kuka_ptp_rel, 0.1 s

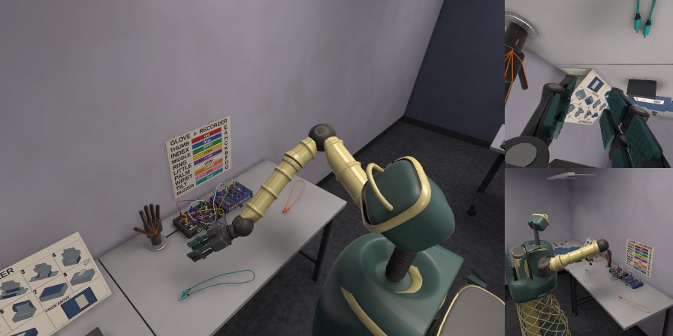R joints 112 22 53 119 10 29 105, 693 176 188, 49 70 -52, -82 57 0, 42. Torso joints 656. Base. Camera -9 565 1152, 58 -58 -58, -70 -72 3

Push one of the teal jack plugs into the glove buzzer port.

PTP_REL {A1 -2.93, A2 1.04, A3 0.89, A4 -0.77, A5 -6.26, A6 -2.95, A7 0.97}
